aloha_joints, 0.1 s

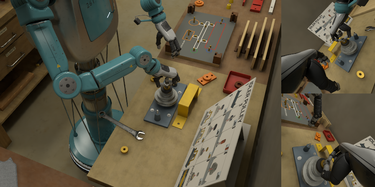R joints 32 27 -56 101 25 -62 27, 446 -75 970, 0 0 -100, 86 51 1, 7, tips 18 32 106, 18 61 108, 6 45 62. L joints 56 40 -90 122 21 -71 71, 381 91 1013, -1 0 -100, -94 34 0, 72, tips 15 -3 124, 24 -90 125, 6 -90 125. Torso joints 489. Base. Camera 730 -896 1899, -30 60 -74, 91 40 -4
[0.985, 0.700, -1.568, 2.132, 0.362, -1.233, 1.237, 0.75, 0.015, -0.003, 0.124, 0.024, -0.090, 0.125, 0.006, -0.090, 0.125, 0.563, 0.479, -0.978, 1.758, 0.428, -1.076, 0.470, 0.07, 0.018, 0.032, 0.106, 0.018, 0.061, 0.108, 0.006, 0.045, 0.062, 0.489, 0.000, 0.000, 0.000]

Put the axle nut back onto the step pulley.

[0.985, 0.699, -1.568, 2.133, 0.361, -1.234, 1.238, 0.75, 0.015, -0.003, 0.124, 0.024, -0.091, 0.125, 0.006, -0.090, 0.125, 0.473, 0.380, -0.924, 1.795, 0.131, -1.268, 0.780, 0.00, 0.017, 0.034, 0.104, 0.019, 0.055, 0.104, 0.006, 0.045, 0.062, 0.489, 0.000, 0.000, 0.000]
